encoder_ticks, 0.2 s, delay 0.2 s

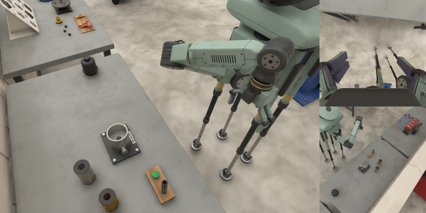R joints 22 113 -49 113 -49 114 -72, 460 213 1123, 0 0 -100, 0 -100 0, 120. Torso joints 618. Base. Camera 939 418 1688, -36 -53 -77, -84 55 0
2304,3336,1496,3329,1490,3348,1230,120,618,0,0,2048

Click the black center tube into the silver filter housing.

2306,3332,1496,3329,1488,3349,1227,120,618,9,-6,2048
